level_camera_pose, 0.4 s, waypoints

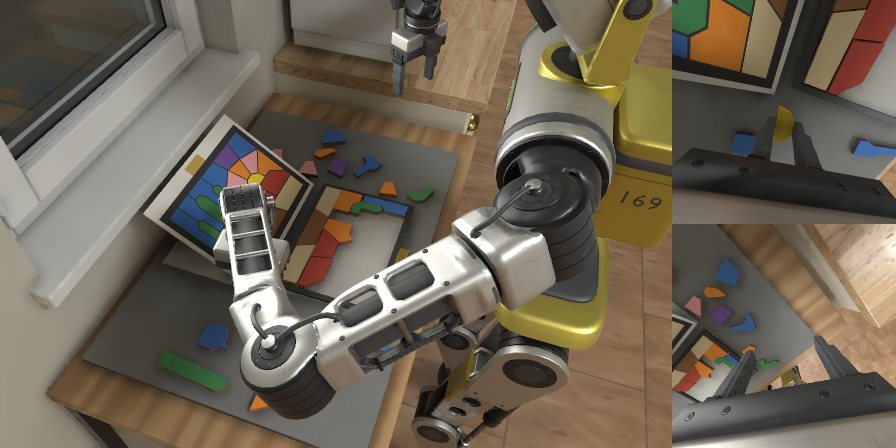R 165 638 966, 0 100 0, 76 0 65, 81. L -131 767 529, 0 100 0, 97 0 -24, 25. Base. Camera 839, 0 75 66, 100 0 0
R541660492500600500576500565081 L467692382500600500597500476025 B500500500

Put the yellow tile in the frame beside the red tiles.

L491692394500600500595500469022
